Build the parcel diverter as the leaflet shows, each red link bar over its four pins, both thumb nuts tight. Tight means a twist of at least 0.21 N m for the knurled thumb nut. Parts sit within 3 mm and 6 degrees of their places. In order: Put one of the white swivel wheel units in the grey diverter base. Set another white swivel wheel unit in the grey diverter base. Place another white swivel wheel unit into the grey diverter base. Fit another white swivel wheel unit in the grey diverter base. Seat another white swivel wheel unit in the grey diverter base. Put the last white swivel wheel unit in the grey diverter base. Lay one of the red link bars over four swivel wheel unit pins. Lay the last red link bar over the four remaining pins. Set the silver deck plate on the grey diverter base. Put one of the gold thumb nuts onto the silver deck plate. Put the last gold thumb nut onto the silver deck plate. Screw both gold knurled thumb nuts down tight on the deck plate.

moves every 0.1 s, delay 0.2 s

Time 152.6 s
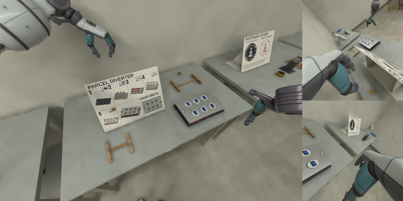C550 R631623333500600500573500569085t521486652i522629653m508554593e655483252 L434581403500600500403500474042t522474653i534411654m509411654e358547303 E503550

L500564503500500500500e501522498
L500566500e501525497
L500565500e503525497
L500565500e504524498
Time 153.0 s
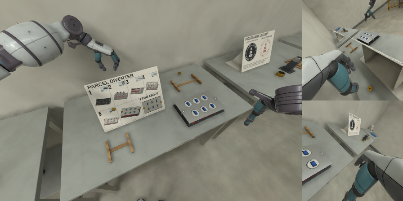C550 R631623333500600500573500569085t521486652i522629653m508554593e655483251 L434607405500600500403500474042t522474653i534411654m509411654e359555303 E503550

L500565500e506525499
L500563499e507525500
L501553500e507521500
L500541500e506516500
